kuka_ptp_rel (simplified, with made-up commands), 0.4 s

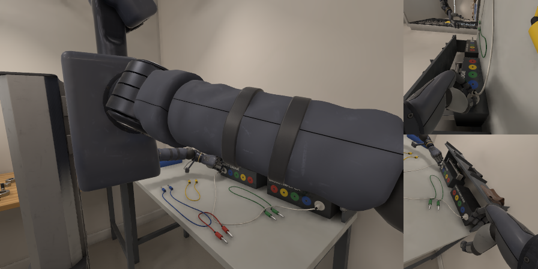R joints 59 66 -71 88 117 -39 -51, 579 -300 154, 17 20 -96, 61 75 26, 53, tips 15 12 124, 21 81 126, 4 81 125, -12 82 122, -27 84 109. L joints 21 37 -14 64 -67 52 44, 633 328 48, 78 -16 -61, -5 95 -31, 0, tips 17 -37 123, 16 -59 125, 7 -45 63, -10 -43 55, -22 -42 50. Torso joints 781. Base. Camera -24 -542 432, 51 85 -15, 85 -52 -2

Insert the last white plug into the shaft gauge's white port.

R: PTP_REL {A1 -0.06, A2 0.39, A3 0.02, A4 0.54, A5 -0.02, A6 0.19, A7 0.12}
R: GRIP(53.8)
L: PTP_REL {A1 -2.30, A2 0.86, A3 0.57, A4 2.86, A5 0.34, A6 -0.88, A7 0.60}
